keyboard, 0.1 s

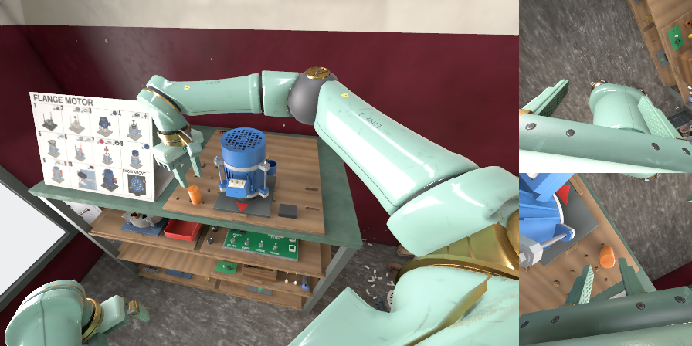R -186 356 369, 2 100 -2, -54 -1 -84, 41. L -334 576 70, 0 100 0, 83 0 56, 110. Base. Head -34 43. Camera 1325, 0 68 74, 100 0 0

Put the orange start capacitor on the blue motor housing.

R> a2 f3 w1 e2
